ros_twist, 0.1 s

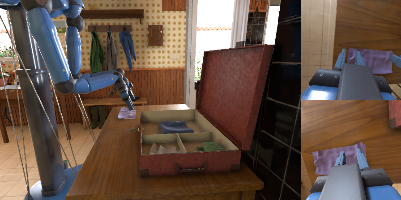R 431 76 66, 36 8 -93, 0 -100 -9, 37. L 435 277 83, 44 -14 -89, -7 -99 12, 31. Base. Camera 505 -1019 388, 5 97 -24, 100 -6 -2

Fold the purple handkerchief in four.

right_twist: {linear: {x: -0.051, y: 0.101, z: 0.019}, angular: {x: -0.10, y: 0.47, z: 0.04}}
right_gripper: {position: 0.037}
left_twist: {linear: {x: -0.019, y: 0.107, z: 0.075}, angular: {x: 0.02, y: 0.13, z: -0.30}}
left_gripper: {position: 0.031}
cmd_vel: {linear: {x: 0.000, y: 0.000}, angular: {z: 0.00}}
